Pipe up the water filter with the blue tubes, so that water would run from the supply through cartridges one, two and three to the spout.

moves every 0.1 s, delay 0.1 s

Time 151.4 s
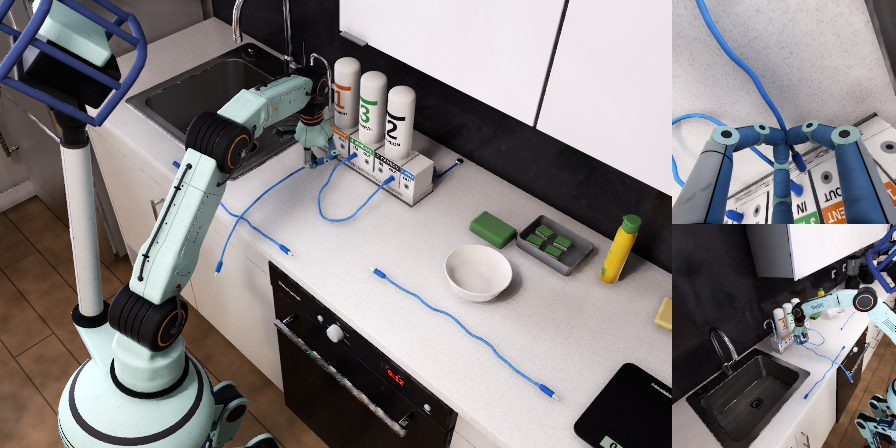C545 R487781586505600505542493590000t500493633i509506634m493500632e441702508

hold
hold
hold
hold
hold
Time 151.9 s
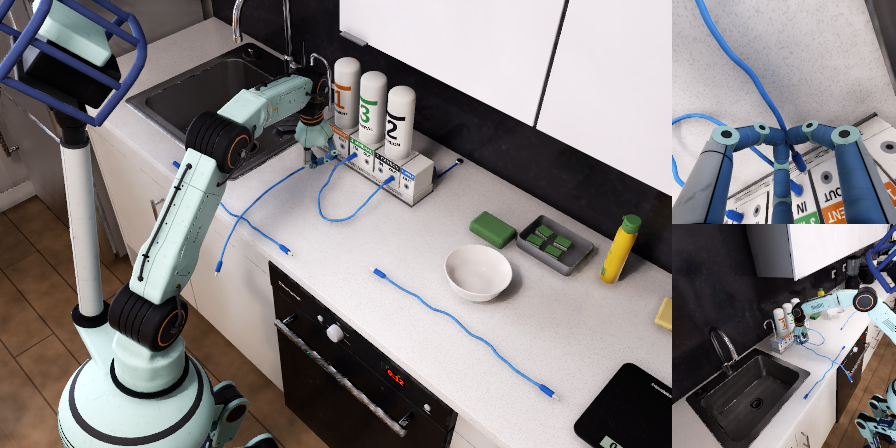C545 R487781586505600505542493590000t500493633i509506634m493500632e441702508

hold
hold
hold
hold
R501500501499499500500
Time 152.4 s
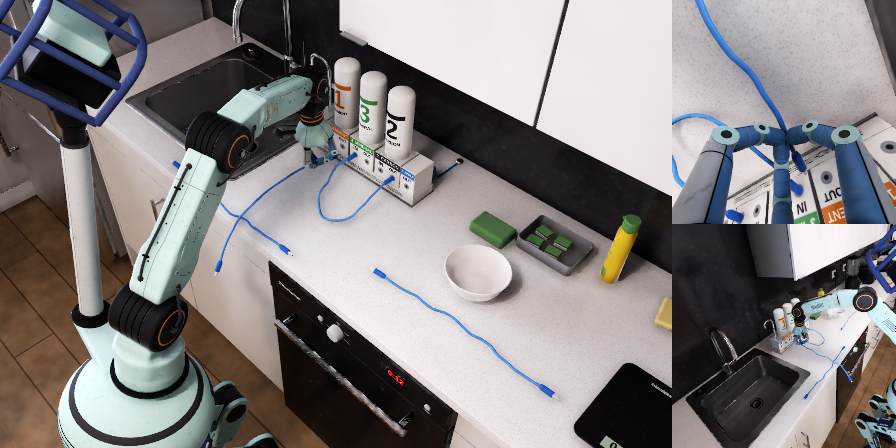C545 R487781586505600505542493590000t500493633i509506634m493500632e441702508

R501500501500497499500
R502500502500495499500
R503499502500493499500
R504500504500492498500
R504500504501491498500
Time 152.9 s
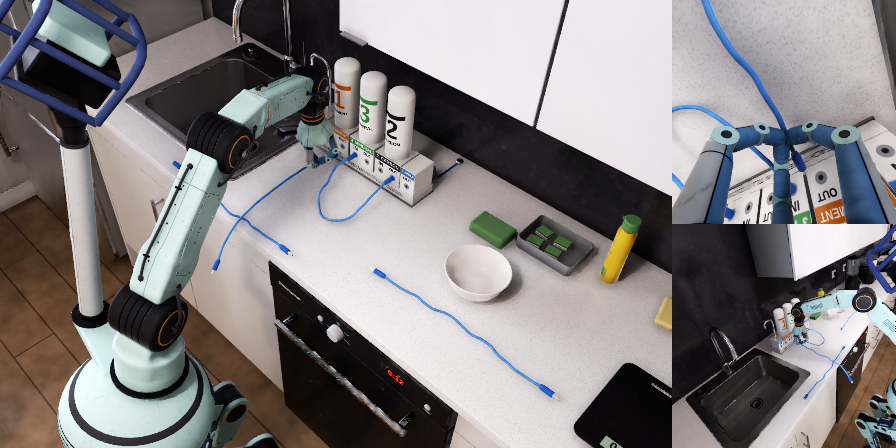C545 R488781587507600506532493594000t500493633i509506634m493500632e442703509

R504500504501492498500
R504499503500493498500
R503499502500494499500
R502500501500496499500
hold
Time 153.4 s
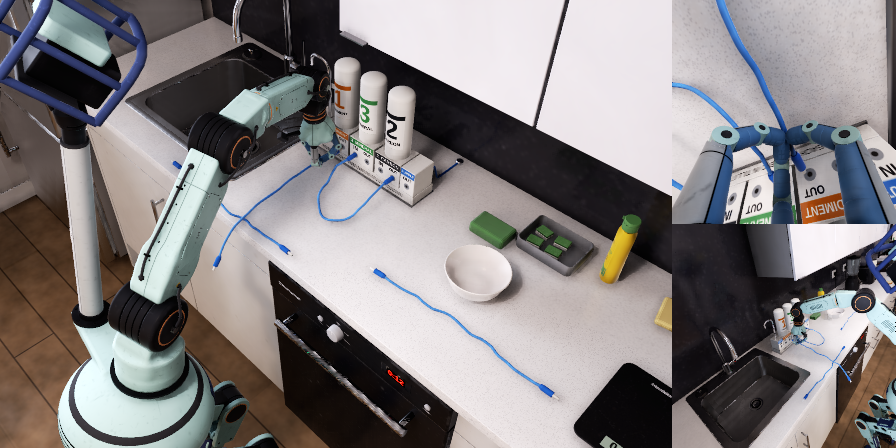C545 R490780588509599507520491597000t500493633i509506634m493500632e442704510

R500500500500499500500
hold
hold
hold
hold
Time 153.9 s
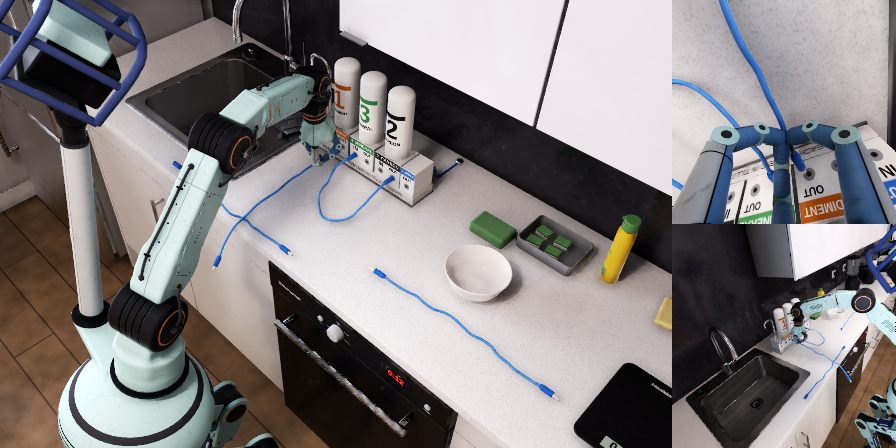C545 R490780588508599507520491598000t500493633i509506634m493500632e442704510

R500500501
R501500502500499500500
R501500502500498500500
R501500502500498500500
R500500502500498500500
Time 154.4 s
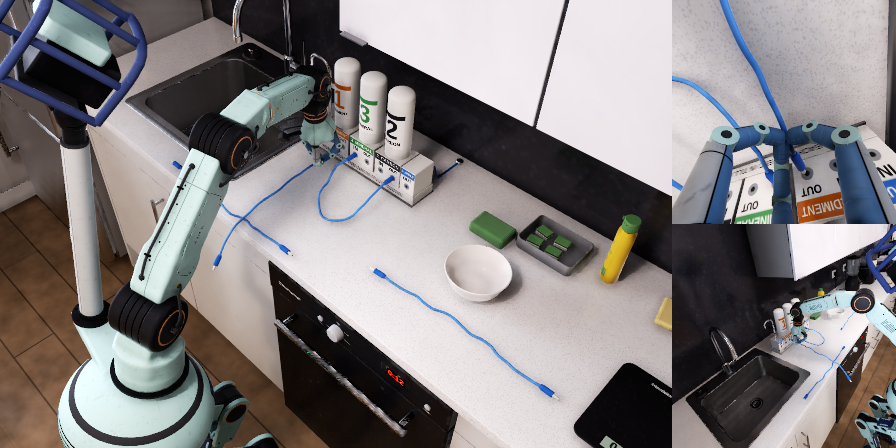C545 R490780589508599507517491598000t500493633i509506634m493500632e442704510

R500501502
hold
hold
hold
R501499500
R501498501
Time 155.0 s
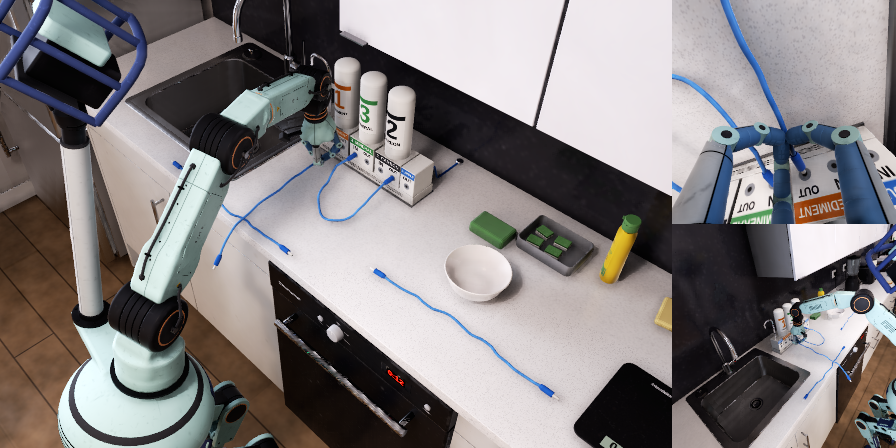C545 R490780590508599507516491598000t500493633i509506634m493500632e443705511

R501498501
R501498501
R502499502
R503500503
R503500503
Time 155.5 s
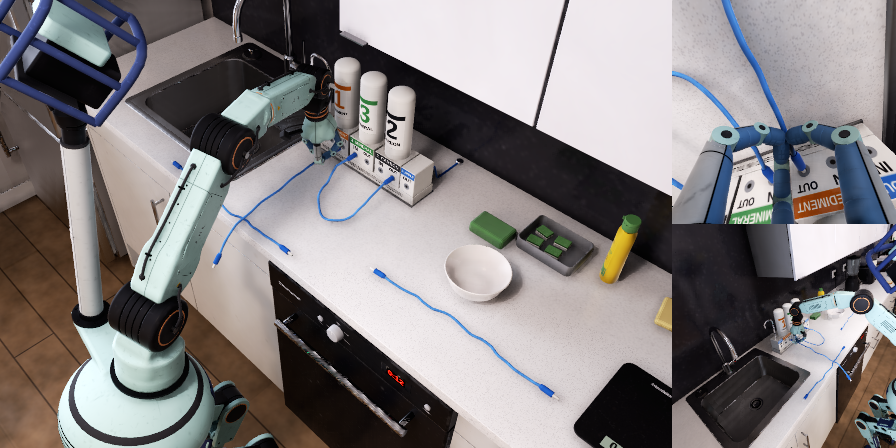C545 R491780590508599507517491598000t500493633i509506634m493500632e443706512

R503500502
R503500503
R503500503
hold
R502500501
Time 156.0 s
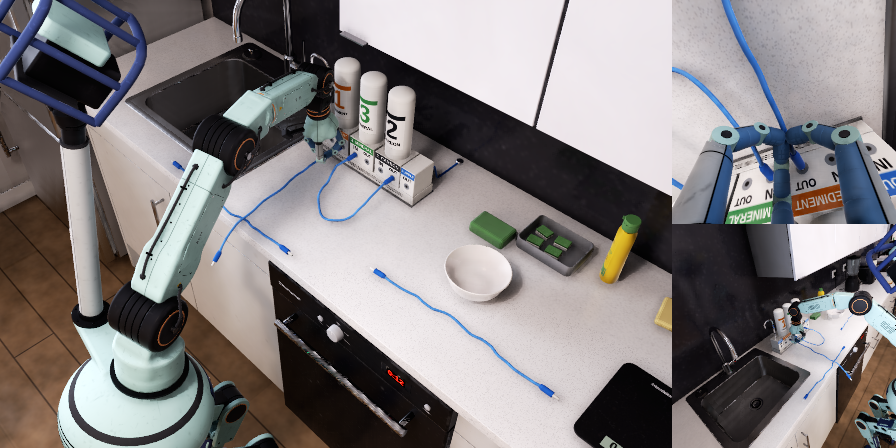C545 R492780591508599507516492598000t500493633i509506634m493500632e444707512

hold
hold
hold
hold
hold
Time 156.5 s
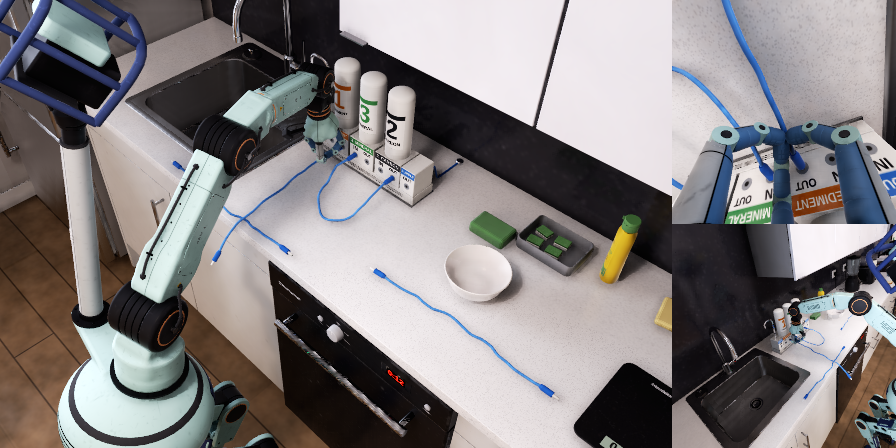C545 R492780591508599507516492598000t500493633i509506634m493500632e444707512

hold
hold
hold
R502500502501499500500
R503501503501499499500
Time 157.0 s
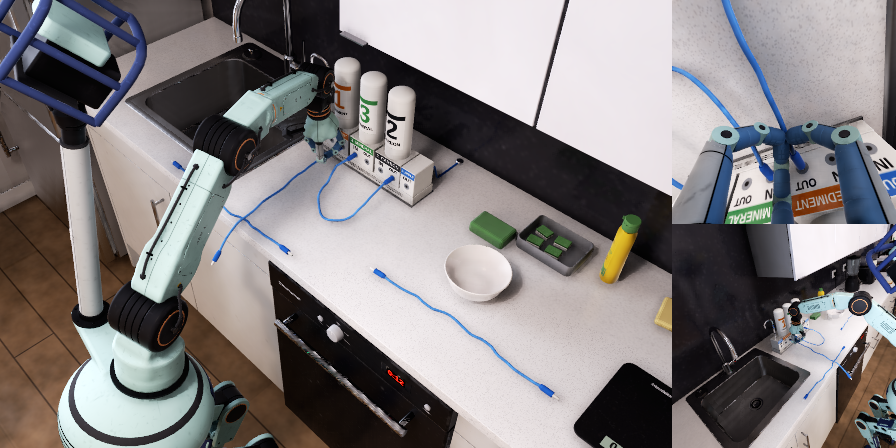C545 R492780592508599507516491598000t500493633i509506634m493500632e444707512

R503501503501500499500
R503500504501501499500t500511491
R504500503501500499500
R504500503501500499500
R504500504501500499500m514496489
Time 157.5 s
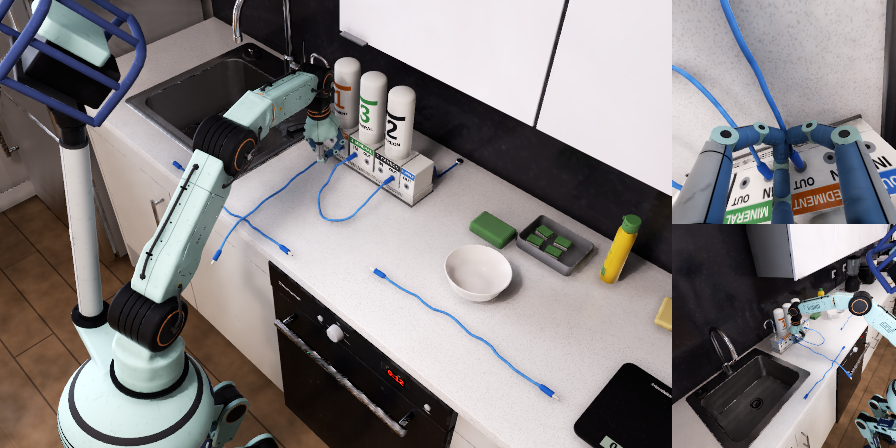C545 R493780592509599509516490598000t500492634i509505634m494500632e444707512

R504500505501500499500
R504500505501500499500
R504500504501500499500
R503500503501500499500
hold
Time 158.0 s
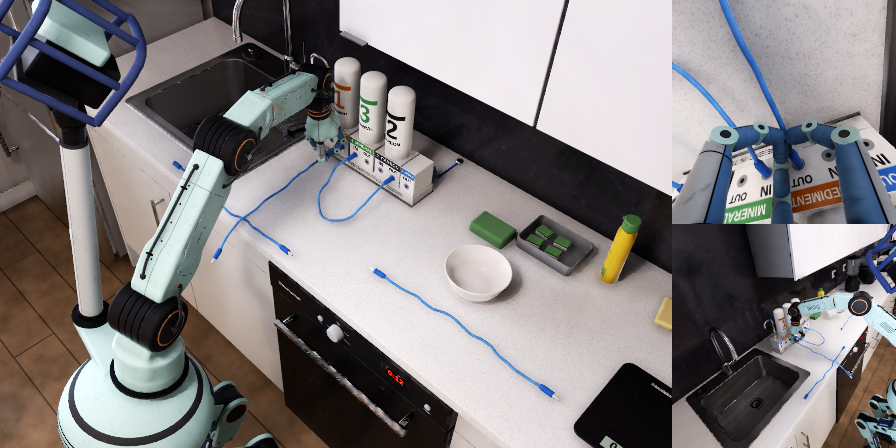C545 R494780593511599510515489598000t500492634i509505634m494500632e444707513

hold
hold
hold
hold
hold
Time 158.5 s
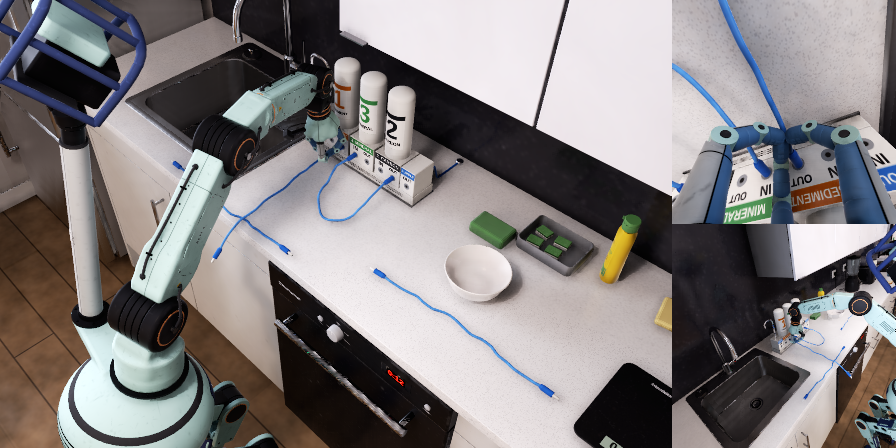C545 R494780593511599510515488598000t500492633i509505634m494500632e444707513

R503500502
hold
R502500501
R500500499
R499500498
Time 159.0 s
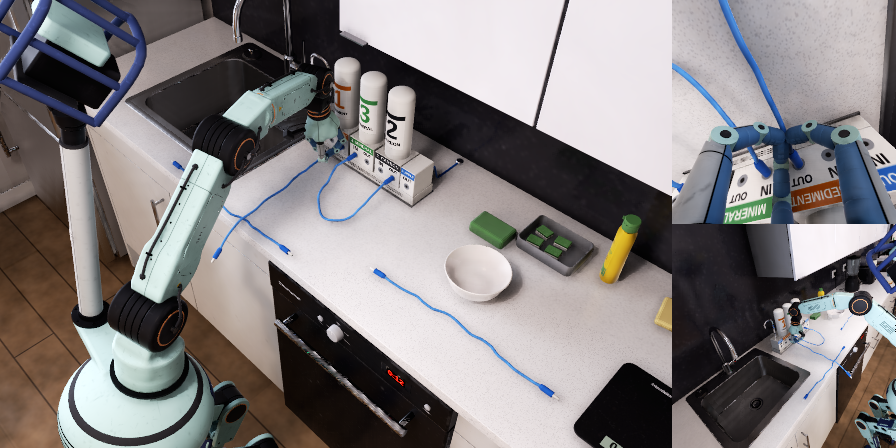C545 R493780593511599510516488598000t500492633i509505634m494500632e443707512

R498500498
R497500499
R497500499
hold
R498499499
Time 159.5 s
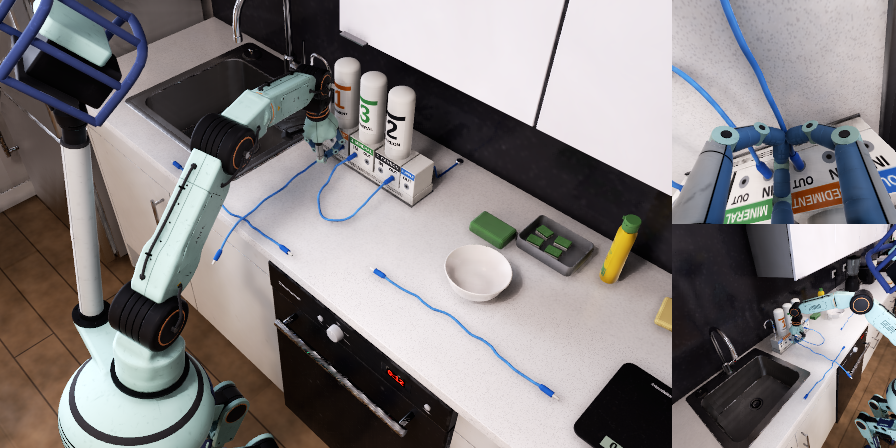C545 R493780593511599510516488598000t500493633i509506634m494500632e443705511

hold
hold
hold
hold
R499499500t500504494i490494491m507499493
R500497500t500493498i502500496m495506498
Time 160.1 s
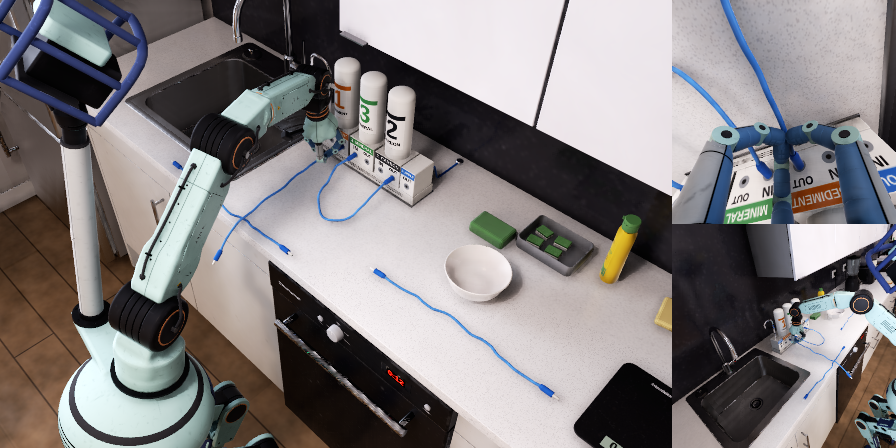C545 R493780593511599510516488598000t500493633i509506634m494500632e443705511

R499495499t500486501i509504499m488510500
R497491497500501500500t500485502i510505500m487511501
R495488496500503500500t500490501
R492490492500507500500t500497499m496503501
R490493489500511501500i501501500
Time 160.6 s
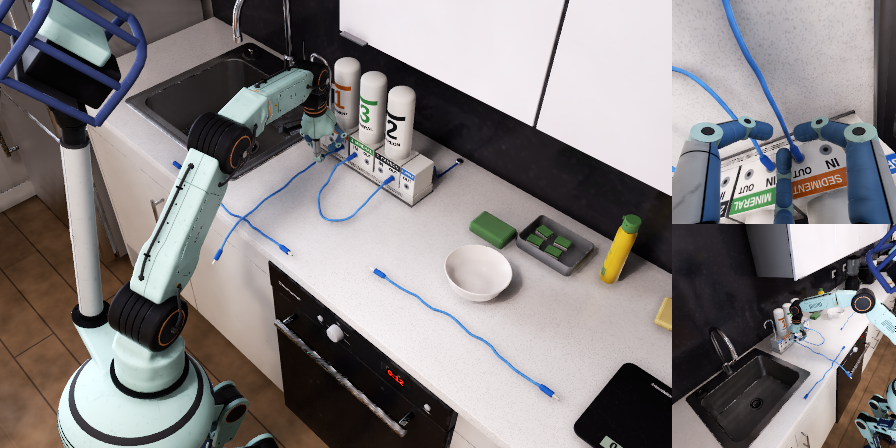C545 R490775591512599510521488597028t500478633i519511633m481511632e441703509

R489494489499514501500
R490496490499516501500
R491498492499517501500
R491499494500517501500
R492499495500517501500
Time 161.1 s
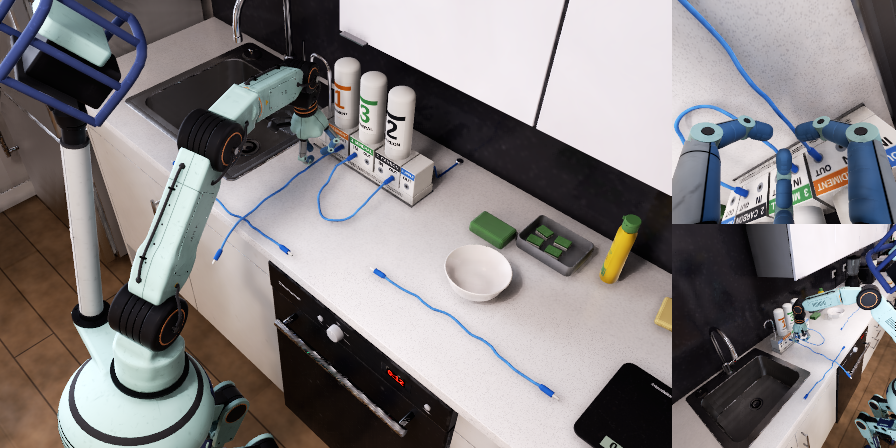C545 R485773586512599506548489587027t500478633i519511633m481511633e438698506

R492499494499518502500
R493500493499518502500
R493500494499517501500
R494500495500516501500
R494501496500517501500
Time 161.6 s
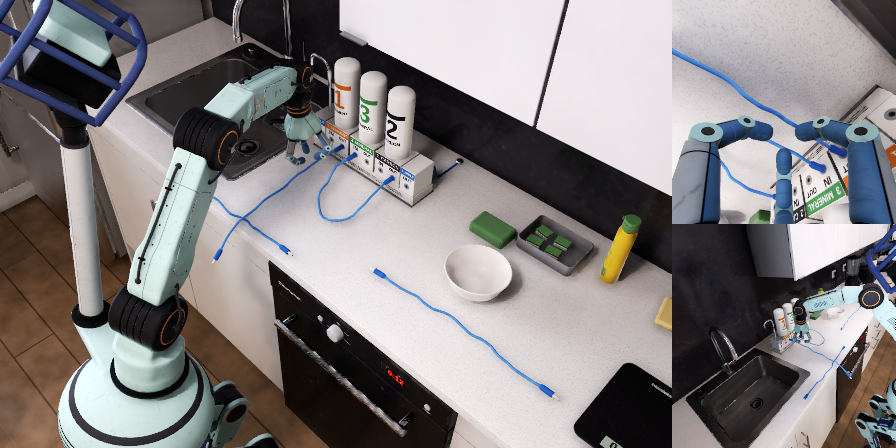C545 R481773582511599501574491567027t500478633i519511633m481511633e436697505

R494501495500517501500
R493500495500517502500
R493500495501517502500
R493501495501517501500
R493501494500517501500
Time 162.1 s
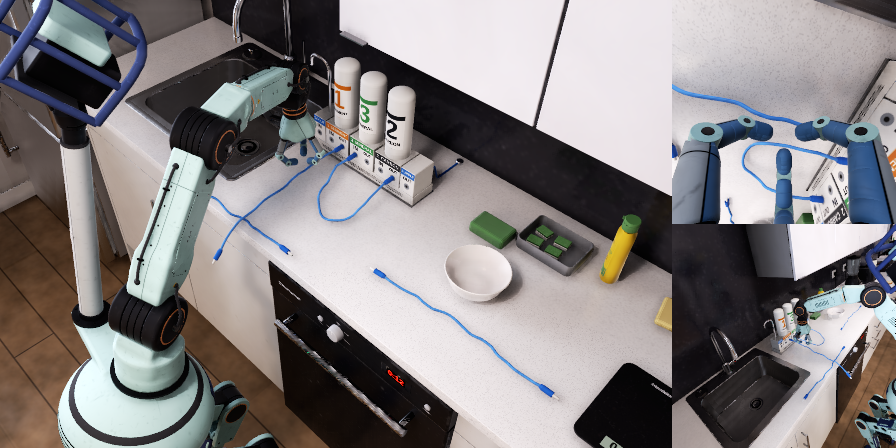C545 R477774580509600499591492540027t500478633i519511633m481511633e435695503

R493501494500517501500
R493501494501517501500
R492501494501517501500
R493501494501517501500
R494502494501517501500
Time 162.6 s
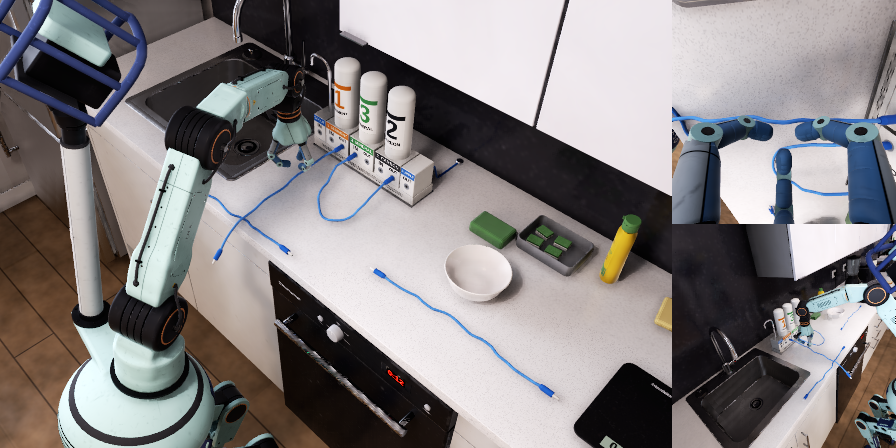C545 R473774577507600498599494509027t500478633i519511633m481511633e434693501

R494502495501517501500
R493502495501517501500
R493503495501517501500
R493503495501517501500
R494503495501517501500
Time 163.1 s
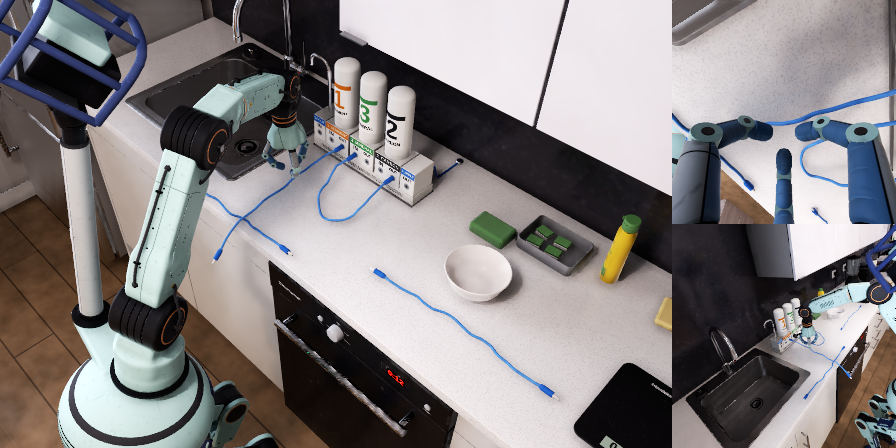C545 R470776574504600498597495476027t500478633i519511633m481511633e433691498

R494503495501517501500
R494503495501517501500
R494504495500517502500
R494503495501517502500
R494503496501517501500
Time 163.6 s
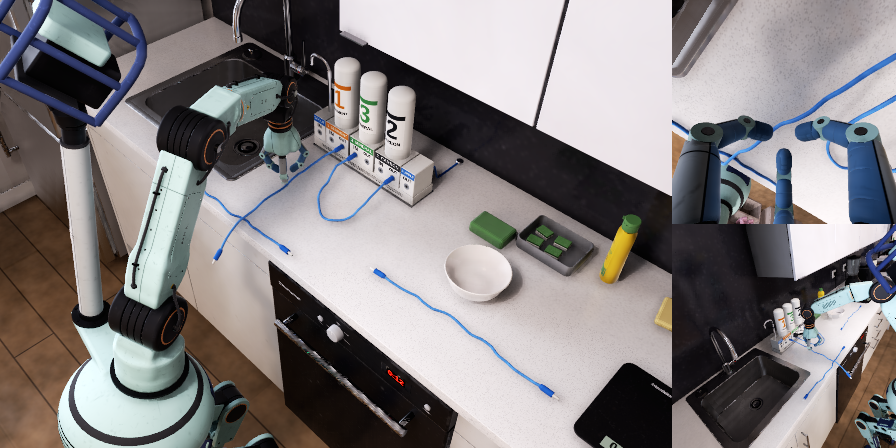C545 R466778571501600499584498446027t500478633i519511633m481511633e432690496

R495503496501515501500
R496504496500513501500
R497504496500511500500
R498503497500508500500
hold
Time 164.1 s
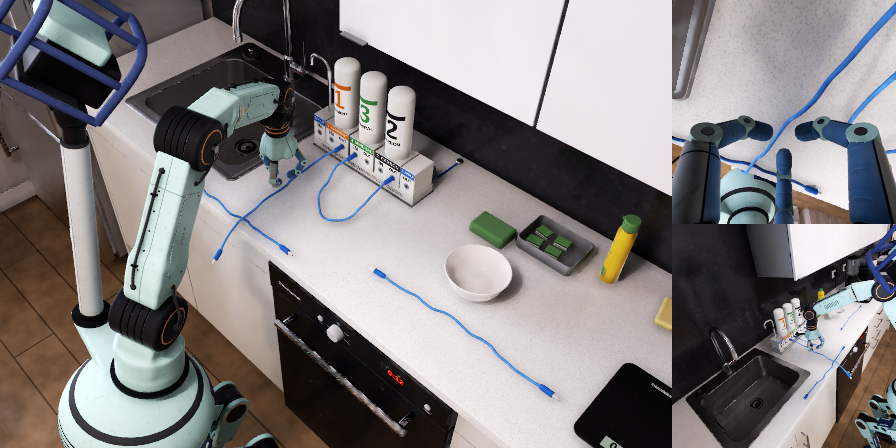C545 R464779569500600499570499428027t500478633i519511633m481511633e431689494

hold
R500500500
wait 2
R499502498
R498504496
R497505493
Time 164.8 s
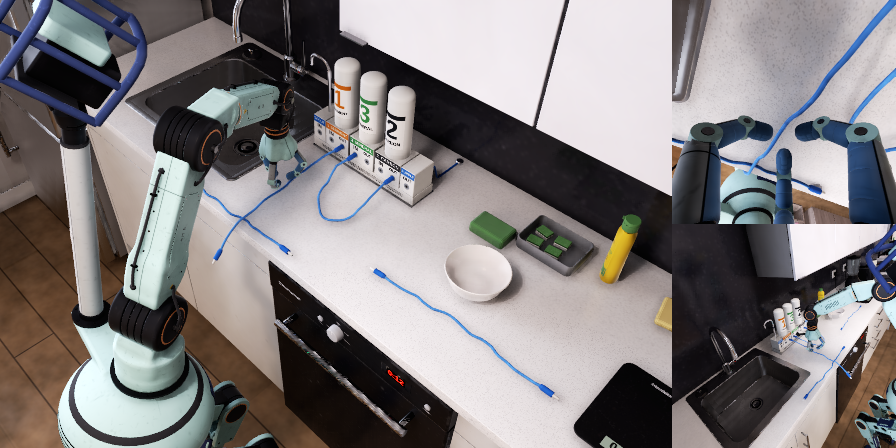C545 R464780568500600499569499428027t500478633i519511633m481511633e431688494

R496507491
R495510491501500500500
R495512492
R496512494
R497512495
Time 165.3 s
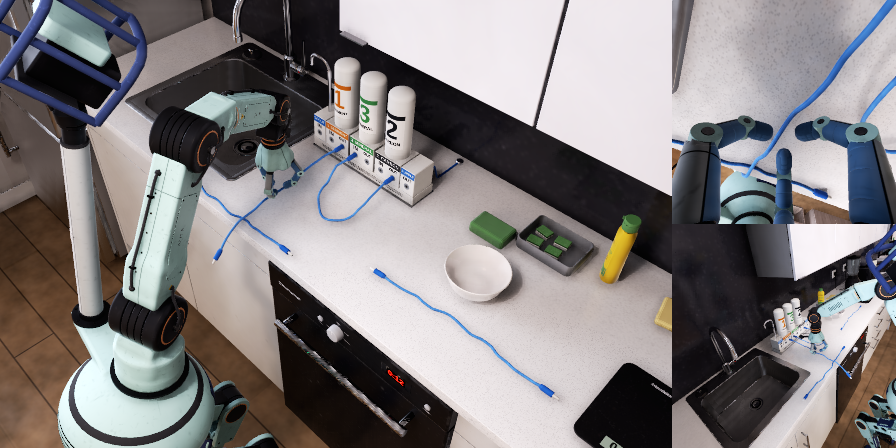C545 R462785564500600500569500428027t500478633i519511633m481511633e430687491

R497513496
R497513497
R498510498
R499507499
R499504500
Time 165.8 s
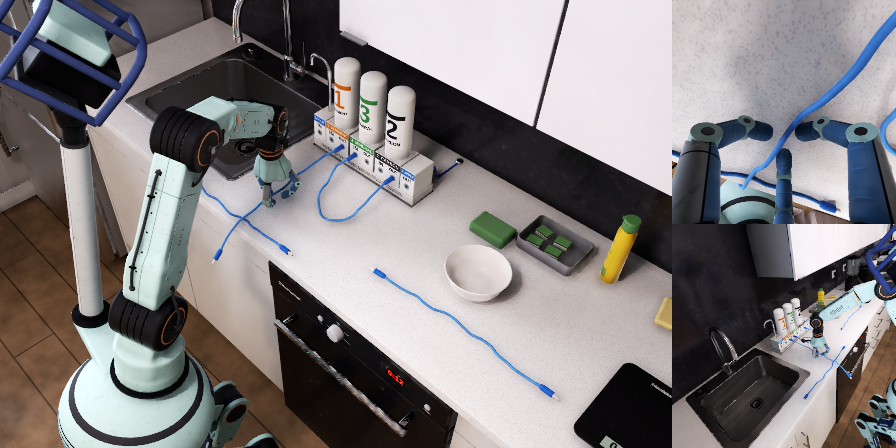C545 R460791563500600500569500428027t500478633i519511633m481511633e430688492

hold
hold
hold
Rt500512500i490494500m510494500
Rt500503499i497498498m503498498
Rt500503500i497498500m503498500
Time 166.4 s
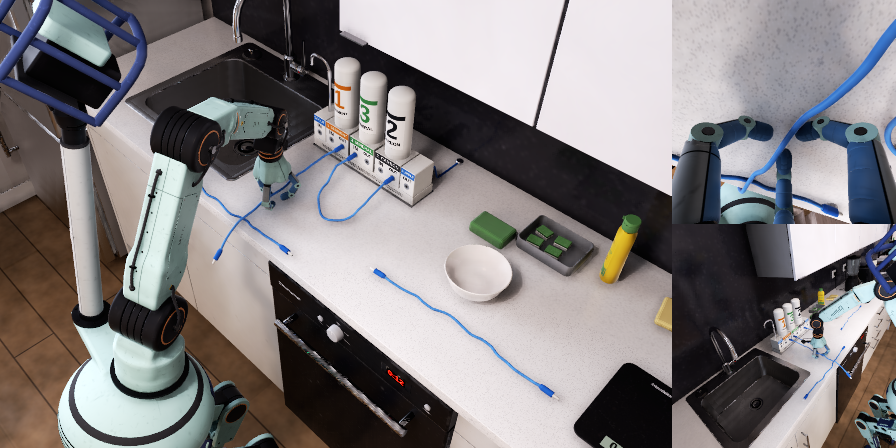C545 R460792563500600500569500428018t500484633i515509633m485509633e430688492

Rt500503500i496497500m504497500
Rt500503501i497498501m503498501
Rt500504500i496498500m504498500
Rt500501499i498499499m502499499
Rt500505496i493496495m507496495
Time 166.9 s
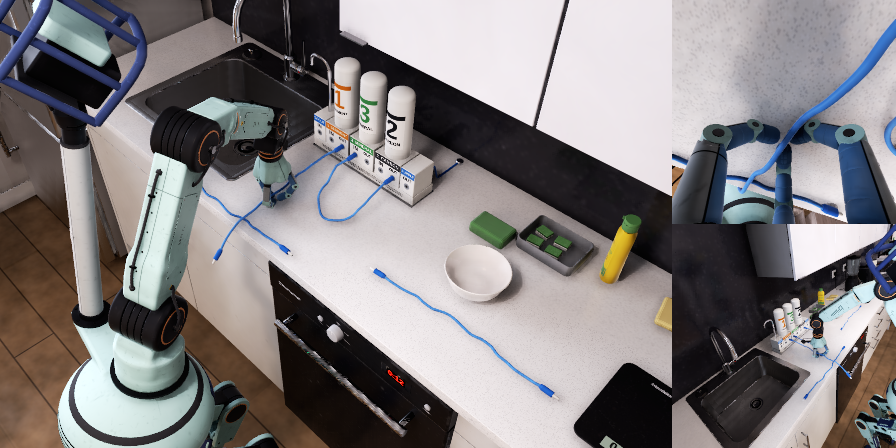C545 R460792563500600500569500428009t500487633i511506633m489506633e430688492

Rt500501499i498499499m502499499
Rt500504498i494496496m506497496
Rt500500502i502501502m499501502
Rt500501500i498499499m502499499
R499499499t500498502i502501502m498502502
R497497497t500500501
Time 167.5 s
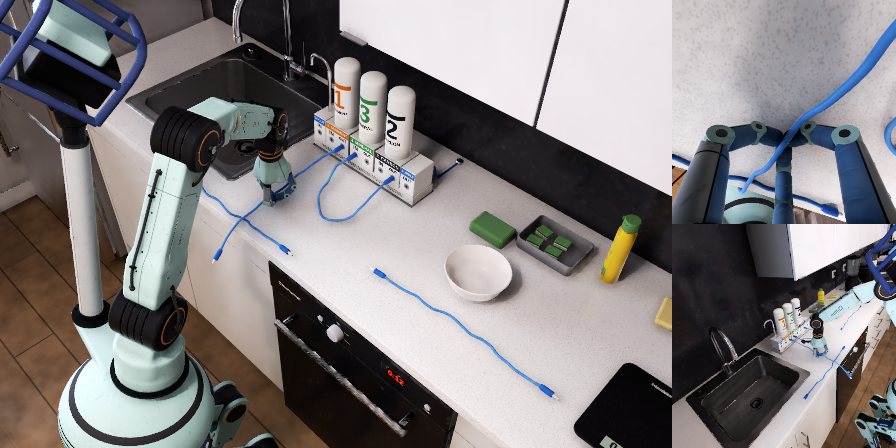C545 R460792563500600500569500428002t500490631i507504631m493504631e430687492

R494494493
R491490490
R489487487m500500501
R487487486500499501500
R486488485
